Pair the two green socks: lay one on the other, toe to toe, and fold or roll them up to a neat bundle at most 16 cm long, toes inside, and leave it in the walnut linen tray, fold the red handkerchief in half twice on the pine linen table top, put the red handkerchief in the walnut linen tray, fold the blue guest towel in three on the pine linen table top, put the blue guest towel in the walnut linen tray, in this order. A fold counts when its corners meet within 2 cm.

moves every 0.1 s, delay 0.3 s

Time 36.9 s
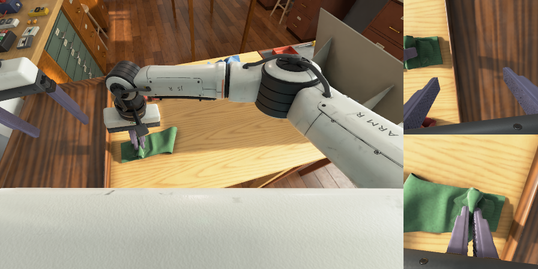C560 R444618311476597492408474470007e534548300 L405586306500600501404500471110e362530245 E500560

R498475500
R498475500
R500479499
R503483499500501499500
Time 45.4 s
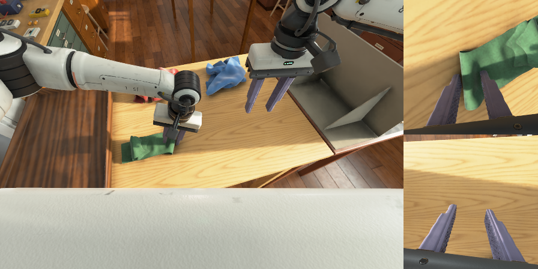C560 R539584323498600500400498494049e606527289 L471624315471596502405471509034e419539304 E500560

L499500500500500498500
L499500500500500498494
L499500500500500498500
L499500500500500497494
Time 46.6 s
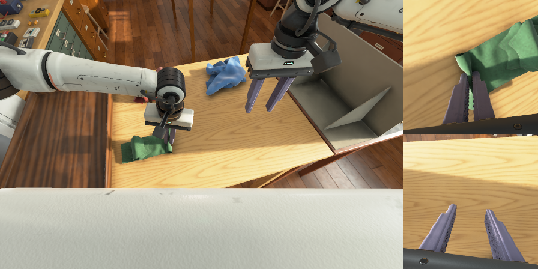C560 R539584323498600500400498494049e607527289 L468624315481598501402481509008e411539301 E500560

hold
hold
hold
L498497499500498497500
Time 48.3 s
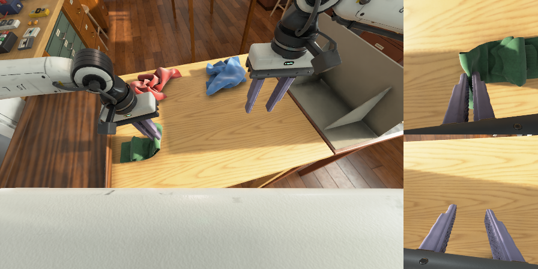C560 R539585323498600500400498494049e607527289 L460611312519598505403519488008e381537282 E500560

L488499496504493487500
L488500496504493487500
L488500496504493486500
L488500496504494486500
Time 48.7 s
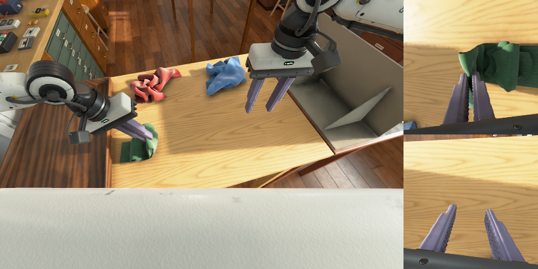C560 R539585323498600500400498494049e607527289 L454610310537592511410538480007e369538265 E500560

L489501496504495488500
L490503496504495489500
L490506497505495489500
L489507497505495489500
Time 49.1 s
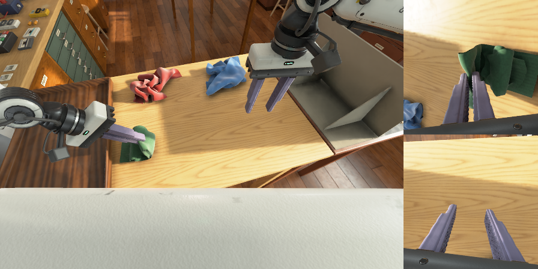C560 R539584323498600500400498494049e607527289 L448610308553582521422557474007e362537246 E500560

L490506497505496488500
L492505498505496489500
L495503500503497494500
hold
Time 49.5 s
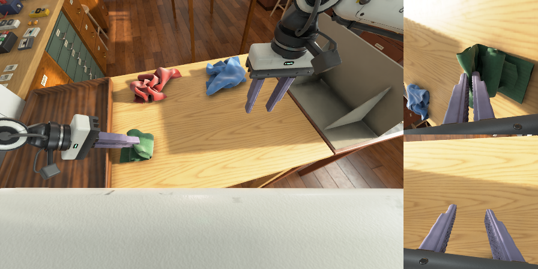C560 R539584323498600500400498494049e607527289 L444613307564570531435571474007e361536234 E500560

L500500500
hold
hold
hold
hold
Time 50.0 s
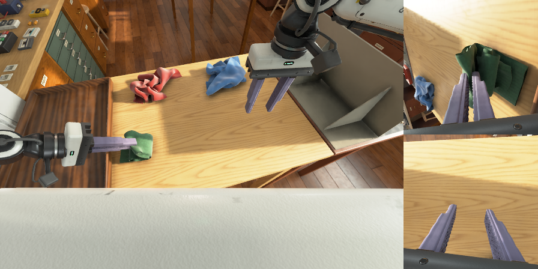C560 R539585323498600500400498494049e607527289 L442614306568564535441577474007e360535231 E500560

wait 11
L497502499500503500500
L495503499501506499500
L495502499501507499500
L496501499500507499500
hold
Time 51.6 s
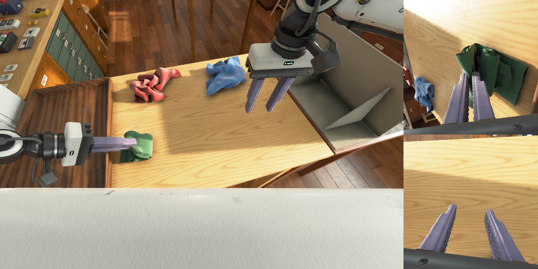C560 R539585323498600500400498494049e606527289 L441615306569564534441577475007e360535231 E500560

L499500500500501500500
hold
hold
hold
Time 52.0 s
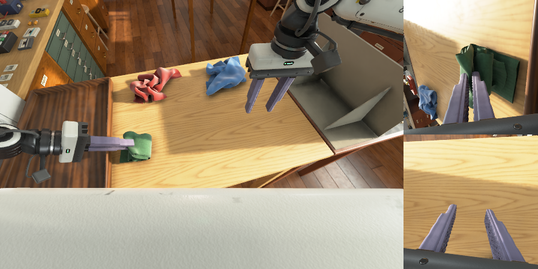C560 R539585323498600500400498494049e607527289 L439615306572563528440578481007e360535232 E500560

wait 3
L497502499499500502500
L495503498498500505500
L494503498498500506500
L494503498498499506500
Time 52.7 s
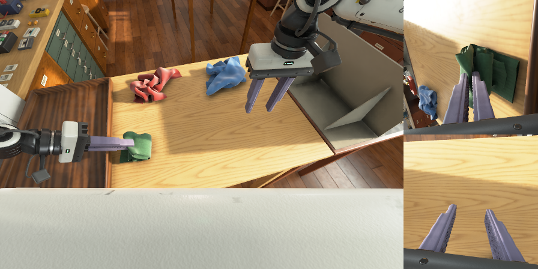C560 R539585323498600500400498494049e607527289 L439615306572563528439577481007e360535232 E500560

L494504498498499505500
L495503498498499505500
L497502499
L499501500499500501500
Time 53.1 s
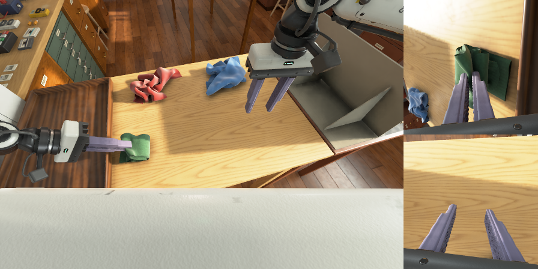C560 R539585323498600500400498494049e607527289 L437617305566570527433571478007e360535232 E500560

hold
hold
L500500500500500500504
L501500500500500500507
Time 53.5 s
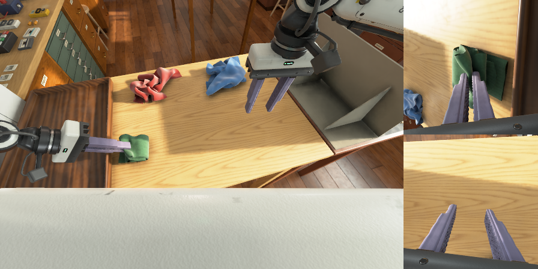C560 R539585323498600500400498494049e607527289 L436617305563573525431568477007e360535231 E500560

L501500501
L501499501500500500511
hold
L500498500
L497498499
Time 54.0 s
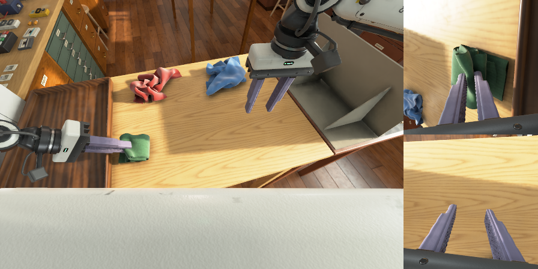C560 R539585323498600500400498494049e607527289 L436617305564573525431568477014e360535232 E500560

L494498497
L489498496
L486497495
L485496495
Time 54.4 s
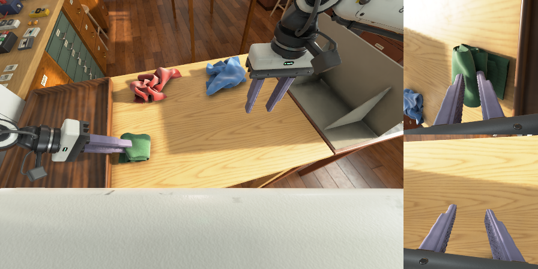C560 R539585323498600500400498494049e607527289 L436616305563573525431568477022e360535231 E500560

Re500500501 L486496494e501499486
L488495495
L491494497500500501509
L495493498498500504500
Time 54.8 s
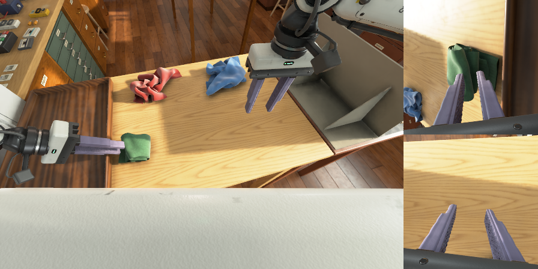C560 R539585323498600500400498494049e607527289 L430615303563573526431568477022e360533227 E500560

L498490499497501508519
L499486499496501510500
L498483499496501510514
L498481500496500509500
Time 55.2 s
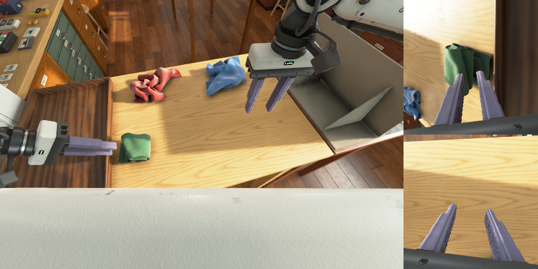C560 R539584323498600500400498494049e607527289 L426612301562575525429566476022e361532222 E500560

L498481500496500509510
L497484499496501510500
L497488500497501509500
L499493500498501505500
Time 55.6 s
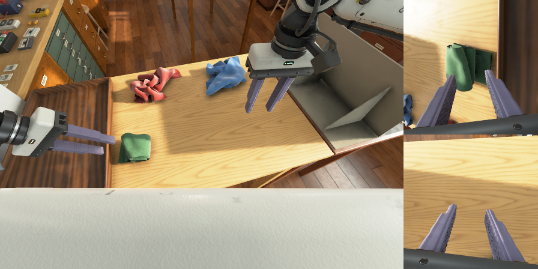C560 R539584323498600500400498494049e607527289 L425605301550584520420554473051e360532224 E500560

hold
hold
L500500500500500500500
hold
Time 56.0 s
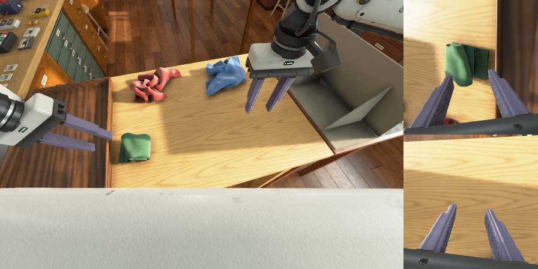C560 R539584323498600500400498494049e606527289 L425599301540591515414542472061e360532228 E500560

L500500500500499500507
L501500501498493502500
L503500502496487504514
L505500503496484504500
L506500503496483504507
L506500503495484504500
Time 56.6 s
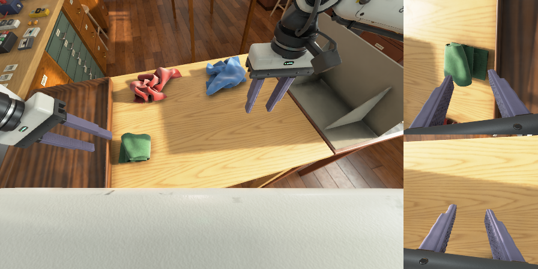C560 R539584323498600500400498494049e607527289 L425599301538591516415541467061e360533228 E500560

L507500504495484505507
L507500504495484505500
L507499504496484504508
L507499504496484504500
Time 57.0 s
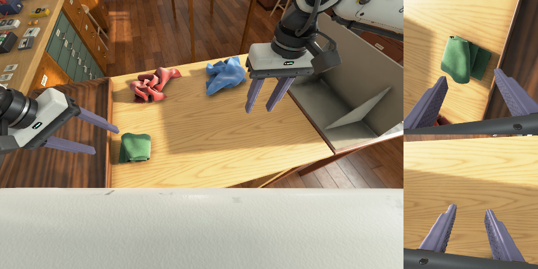C560 R539584323498600500400498494049e607527289 L428599302528595518423533445081e361533235 E500560

L507500503495484504507
L507500503495483504500e508499529
L507500502496483505507
L507500502496484505500
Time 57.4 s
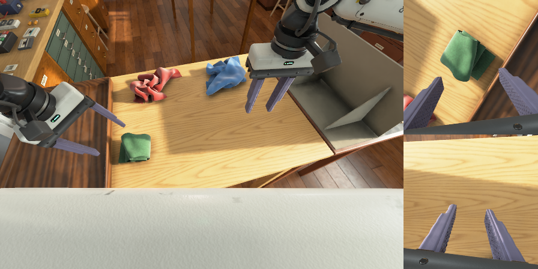C560 R539584323498600500400498494049e607527289 L431599304517597516437523426096e362535246 E500560

L507501502495484504503
L507502502496485502500
L508503502497485501500
L508507502497485500500
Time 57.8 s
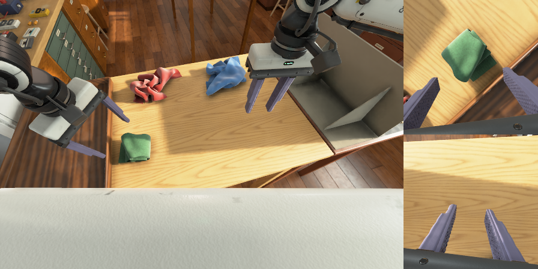C560 R539584323498600500400498494049e606527289 L435599305506599512456514411110e366535258 E500560

L508510503497485500505
L508512502498485500500
L507512502498485500503
L507512501497485500500
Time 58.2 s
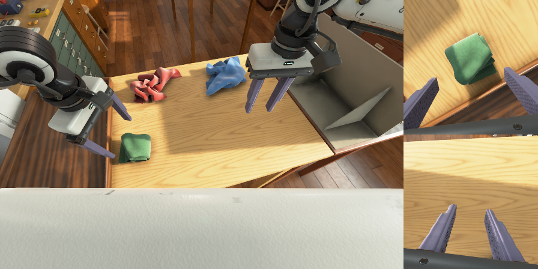C560 R539584323498600500400498494049e606527289 L438600307501600507478508403113e370536267 E500560

L506511501497485500503e506503509
L505510501498486500500
L504508500498487500500
L502504500499492500500
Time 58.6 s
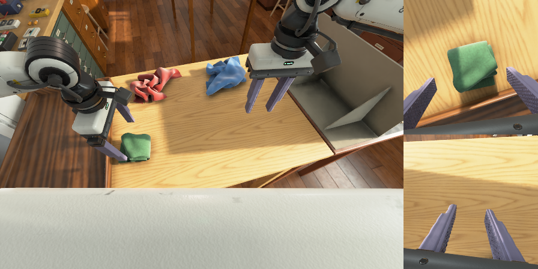C560 R539584323498600500400498494049e607527289 L442606308500600503501503400121e374539272 E500560

L501501500500497500500
L500500500
hold
L500501500500500500503
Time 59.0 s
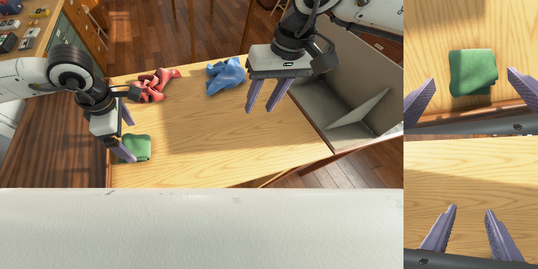C560 R539585323498600500400498494049e607528289 L443610308499600500519500402124e376540274 E500560

L499506500
L499511499500501500500
L499516498500502499495
L499520498500501499493
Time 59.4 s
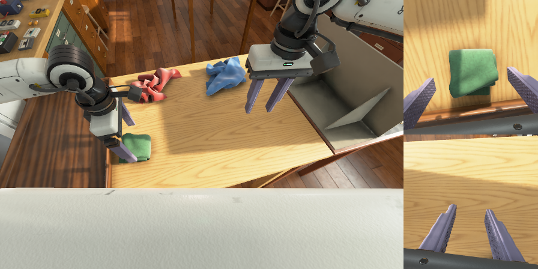C560 R539585323498600500400498494049e607528289 L443610308499600500520501402124e376540275 E500560

L499522498500501500500
L500523498
L501521499
L500518498500501500500
